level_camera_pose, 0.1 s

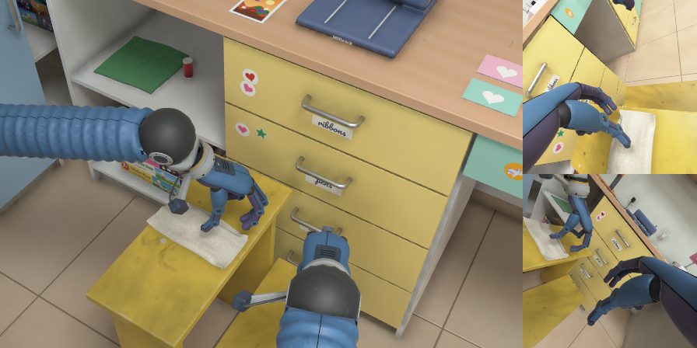R 98 810 512, 4 98 21, 19 -21 96, 65, tips 15 1 143, 24 81 142, 6 81 142, -9 31 71. L -40 896 692, -7 100 -2, -97 -7 -23, 55, tips 15 -6 144, 24 -77 142, 6 -77 142, -9 -31 71. Camera 1448, 2 74 67, 100 -3 0
R525703378504598521519479596065t500500500i500500500m500500500r500500500 L490724423493600498403493477055t500500500i500500500m500500500r500500500

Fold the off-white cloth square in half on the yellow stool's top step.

L491724422492600499402492481056t500501500r500500499
